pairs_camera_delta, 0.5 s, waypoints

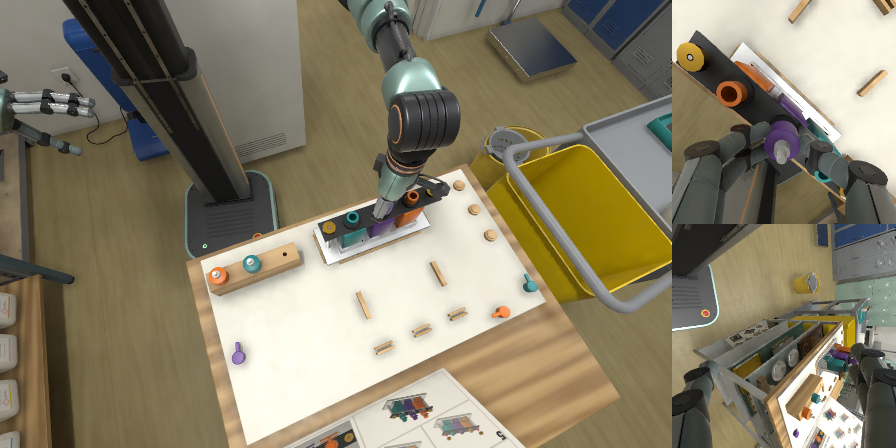R -500 -182 586, 70 11 70, 68 -38 -63, 126, tips 0 -75 146, 12 74 147, -12 74 147. L 96 -39 595, -5 38 92, -47 81 -36, 25, tips 0 21 145, 12 -21 146, -12 -21 146. Base. Camera 692, 5 -38 -92

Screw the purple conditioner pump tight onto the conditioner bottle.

R: position x=+0 y=+0 z=+0 thumb thumb_x=+0 thumb_y=+0 thumb_z=+0 index index_x=+0 index_y=+0 index_z=+0 middle middle_x=+0 middle_y=+0 middle_z=+0 | L: position x=-2 y=-2 z=+2 rotation rx=-3.2 ry=+23.9 rz=+58.1 grip=-15 thumb thumb_x=+0 thumb_y=-14 thumb_z=-5 index index_x=+0 index_y=+11 index_z=-3 middle middle_x=+0 middle_y=+11 middle_z=-4
